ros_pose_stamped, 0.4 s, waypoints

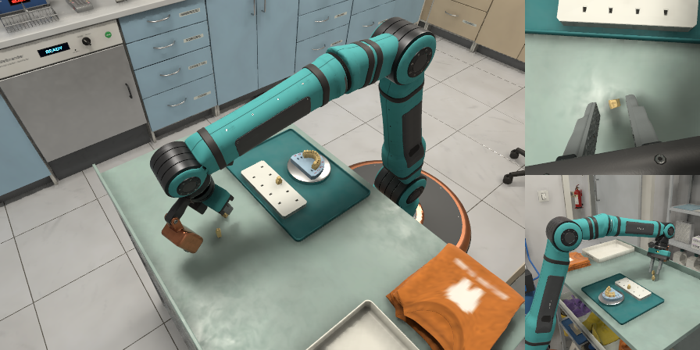R 707 -178 57, -42 -7 -91, -18 98 0, 32. Camera 1004 286 732, -47 -50 -72, -72 69 -1
pose: {position: {x: 0.7069, y: -0.1777, z: 0.0567}, orientation: {x: 0.090, y: -0.972, z: 0.018, w: 0.216}}
gripper: {position: 0.0323}

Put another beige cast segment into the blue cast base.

pose: {position: {x: 0.6983, y: -0.1783, z: 0.0287}, orientation: {x: 0.102, y: -0.970, z: 0.022, w: 0.220}}
